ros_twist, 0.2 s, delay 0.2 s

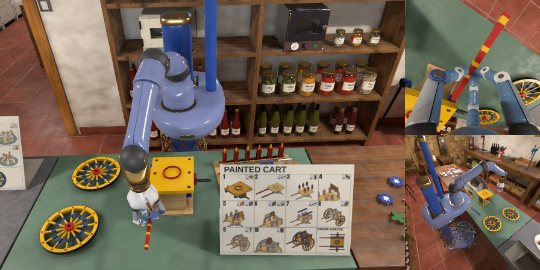R 645 -81 139, -1 2 -100, -3 -100 -2, 4, tips 0 -16 145, 6 5 143, -4 6 144. Base. Camera 1284 90 937, -80 1 -60, 3 100 -2

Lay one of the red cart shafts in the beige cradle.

twist: {linear: {x: -0.012, y: -0.002, z: -0.004}, angular: {x: 0.00, y: 0.00, z: 0.00}}
gripper: {position: 0.020}
thumb: {thumb_x: 0.000, thumb_y: 0.000, thumb_z: 0.000}
index: {index_x: 0.000, index_y: 0.000, index_z: 0.000}
middle: {middle_x: 0.000, middle_y: 0.000, middle_z: 0.000}
cmd_vel: {linear: {x: 0.000, y: 0.000}, angular: {z: 0.00}}
